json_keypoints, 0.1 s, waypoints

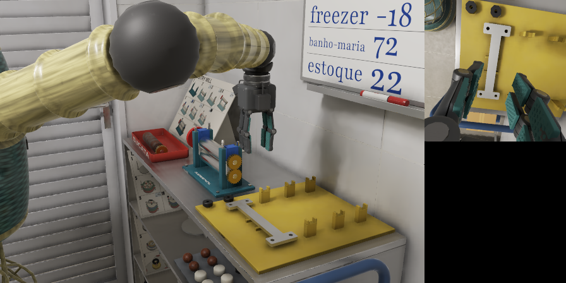R 689 -365 224, 0 0 -100, 97 -25 1, 44. Base. Camera 88 -1170 546, 48 82 -30, 86 -51 -2
{"arm": {"points": [688.1, -364.4, 344.4, 657.8, -356.8, 224.3, 719.6, -372.6, 224.6]}, "base": [0.0, 0.0, 0.000]}

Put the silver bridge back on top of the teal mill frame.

{"arm": {"points": [686.7, -386.3, 314.4, 655.1, -382.9, 194.3, 718.9, -391.1, 194.5]}, "base": [0.5, 0.1, 0.000]}
